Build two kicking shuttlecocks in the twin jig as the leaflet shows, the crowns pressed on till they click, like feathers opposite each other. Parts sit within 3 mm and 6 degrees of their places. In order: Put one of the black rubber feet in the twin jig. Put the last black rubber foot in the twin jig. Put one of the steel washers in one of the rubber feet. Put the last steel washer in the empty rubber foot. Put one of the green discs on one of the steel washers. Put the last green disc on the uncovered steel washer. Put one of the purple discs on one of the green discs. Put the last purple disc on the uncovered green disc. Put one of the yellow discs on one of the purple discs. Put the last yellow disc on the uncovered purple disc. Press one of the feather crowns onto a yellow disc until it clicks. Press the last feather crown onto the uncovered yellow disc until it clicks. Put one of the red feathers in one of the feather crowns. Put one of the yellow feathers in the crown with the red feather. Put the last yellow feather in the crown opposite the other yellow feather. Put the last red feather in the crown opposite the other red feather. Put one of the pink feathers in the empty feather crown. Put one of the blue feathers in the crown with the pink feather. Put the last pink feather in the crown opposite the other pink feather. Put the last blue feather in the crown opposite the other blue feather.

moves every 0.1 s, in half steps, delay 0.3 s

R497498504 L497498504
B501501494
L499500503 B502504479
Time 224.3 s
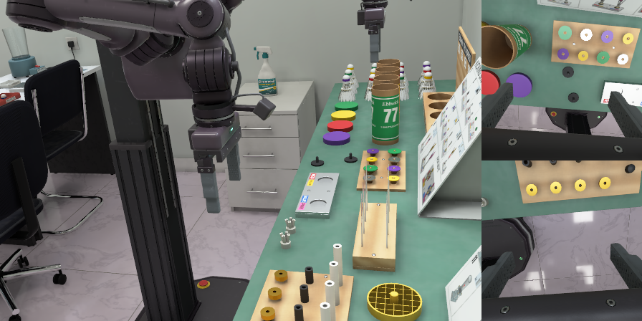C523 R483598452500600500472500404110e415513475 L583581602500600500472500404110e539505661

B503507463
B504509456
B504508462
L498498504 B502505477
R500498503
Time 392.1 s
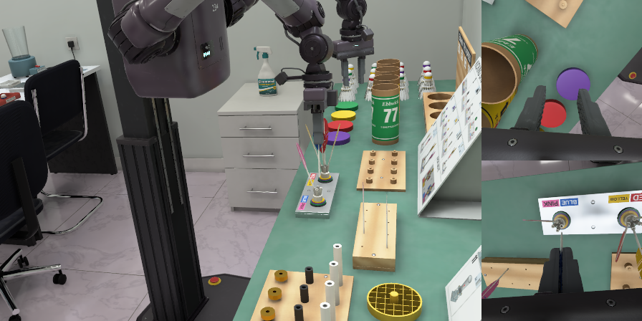C523 R534615539495598480527521594001e494504510 L573606628500600500402500479036e539522692

hold
R497500500
hold
hold
hold
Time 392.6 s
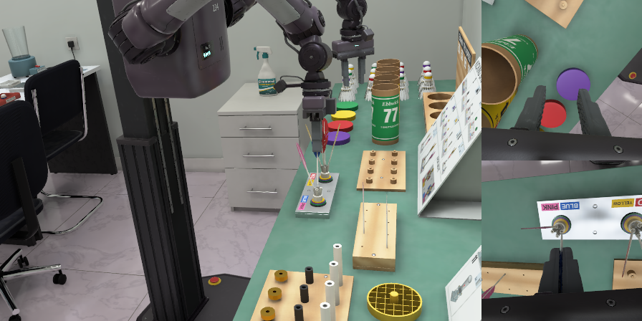C523 R534619539494598480527521594001e495506510 L573606628500600500402500479036e539522692

hold
R499498498
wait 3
R496500498
R494502499
R494504499
R496506498
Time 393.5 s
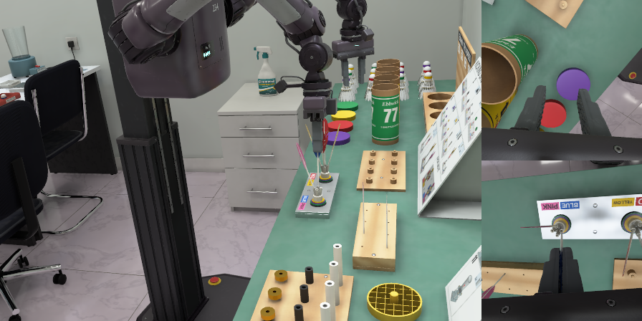C523 R534619539494598480527521594001e496506510 L573606628500600500402500479036e539522692

R495506496
R495506496
R496508498
R497508500
R499506498
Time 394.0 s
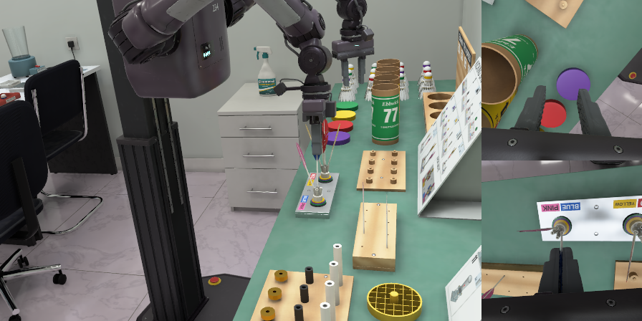C523 R533620538494598480527521594001e496507509 L573606628500600500402500479036e539522692

R498506497
R496506498
R495506496
R495506496
hold
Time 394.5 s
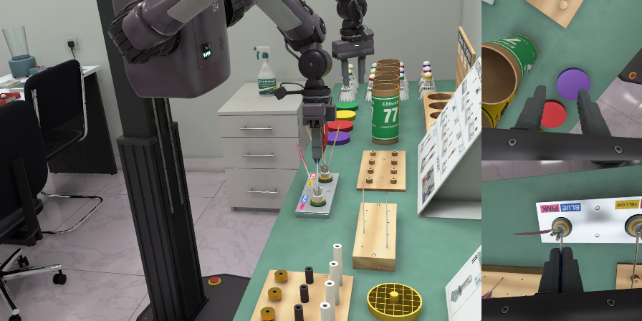C523 R533623538494598480527521594001e497508509 L573606628500600500402500479036e539522692

hold
hold
hold
hold
hold
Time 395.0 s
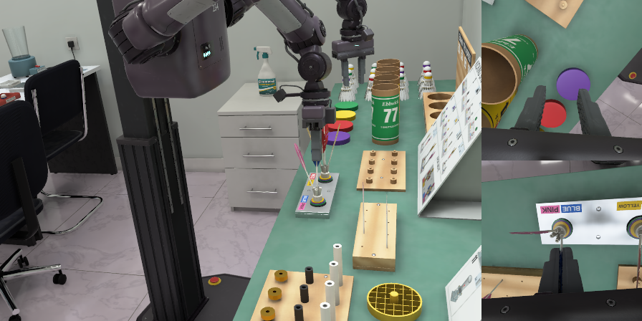C523 R533624537494598480527521594001e497509509 L573606628500600500402500479036e539522692

hold
hold
hold
hold
R499500498500498500523
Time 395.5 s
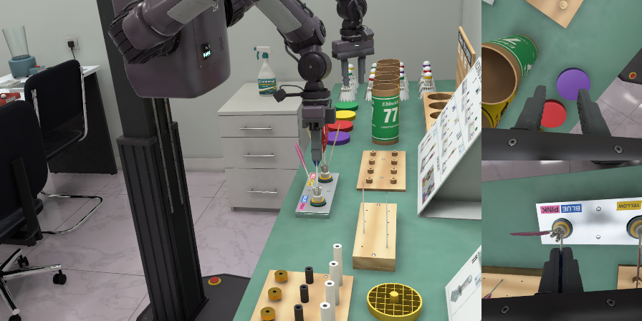C523 R533624537494598480527521594001e497509509 L573606628500600500402500479036e539522692

hold
R497498500
hold
hold
hold
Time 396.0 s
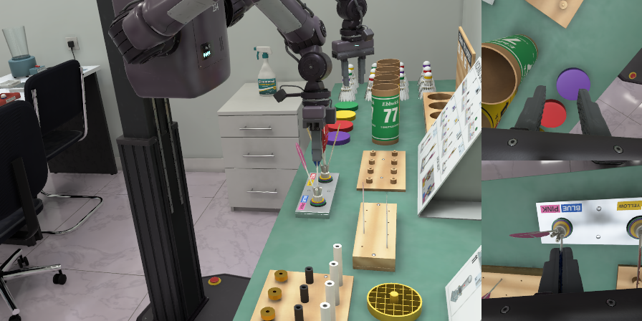C523 R533624537494598480526521594006e497509509 L573606628500600500402500479036e539522692

R498488501
R501466509
R502442513
R501424512
R501426502502508499500e473462504
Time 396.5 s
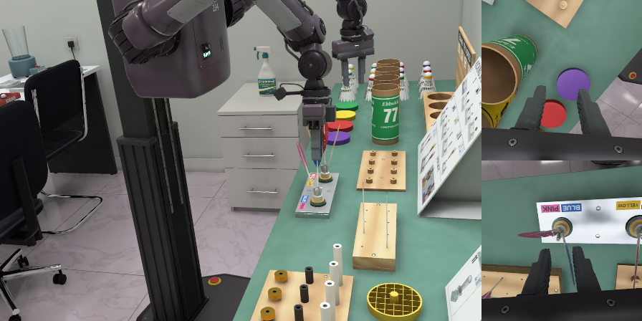C523 R533622538494598480526521594024e497508509 L573606628500600500402500479036e539522692

R506446484500522497500
R510472463502536496500
R515494445503550493500
R517504434504558492500
R514506431504560492500
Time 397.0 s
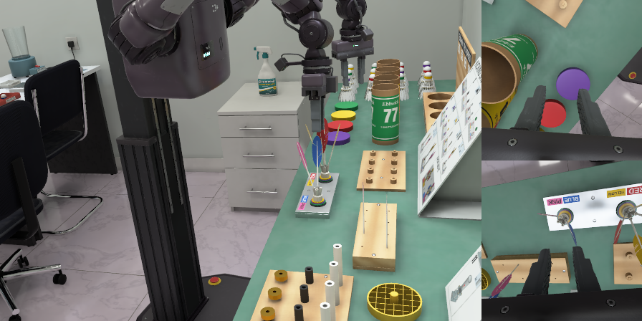C523 R535605538494598481537520591024e490499509 L573606628500600500402500479036e539522692

R513506429503560490500
R518506428503562490500
R519508427504562492500
R523510425504560492500e490522475
R523510425503560490500
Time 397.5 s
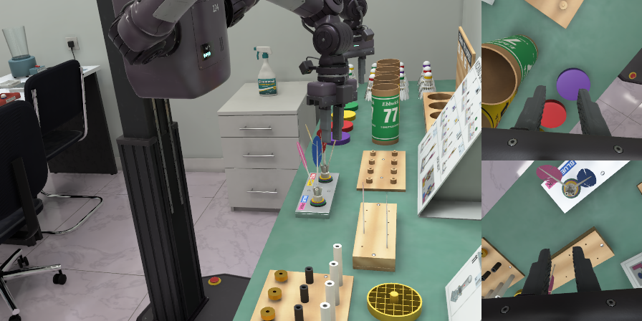C523 R540606519493599489581512557024e485504497 L573606628500600500402500479036e539522692

R519508430503560490500
R516508432501558492500
R517506434501558492500
R514510448503546493500
R510520469502526496500
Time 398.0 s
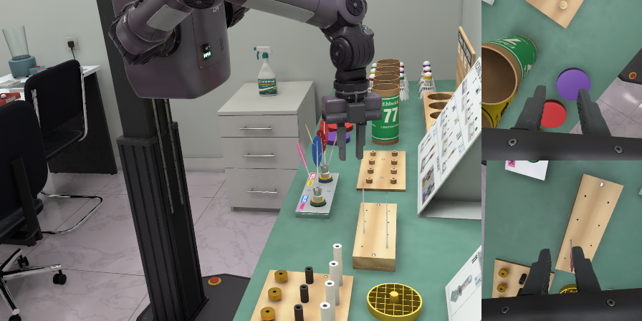C523 R547609499496600496600504501024e481511488 L573606628500600500402500479036e539522692

R504522485500510497500
R499516496
R497506500
R496502501
hold
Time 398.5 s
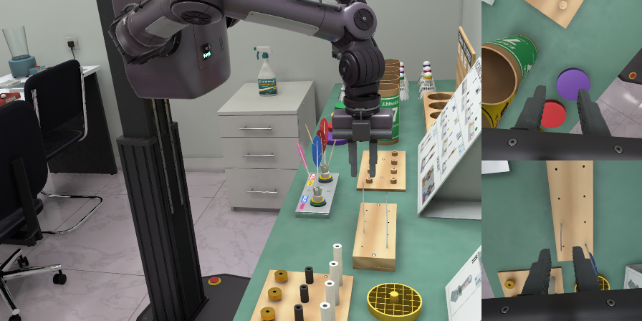C523 R550614488499600498596500472024e480517485 L573606628500600500402500479036e539522692

hold
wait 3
R497498502
hold
hold
hold
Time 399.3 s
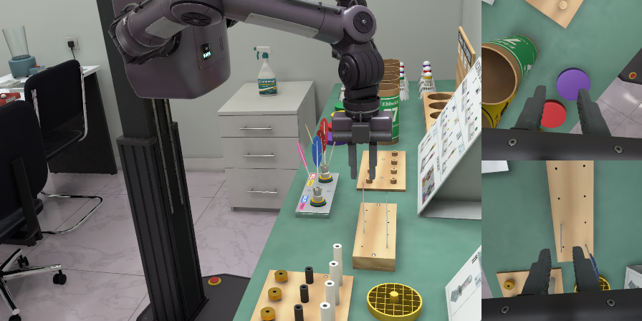C523 R550614488500600498596500472024e480518485 L573606628500600500402500479036e539522692

R497520500
R496544498e515536497
R496560498
R497564500
R497550500e510540497
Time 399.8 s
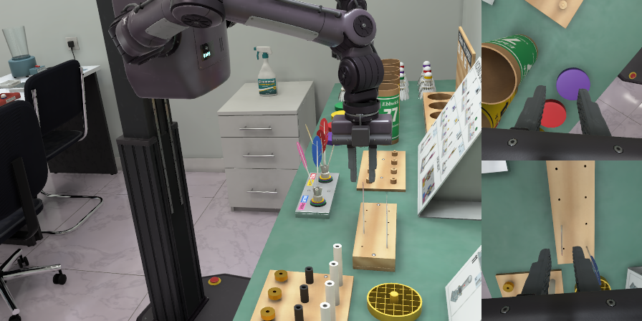C523 R550618489499600498596500472024e480519484 L573606628500600500402500479036e539522692

R494530499e508534497
R494516499e504518499
R498506501e508510504
R498502501
hold
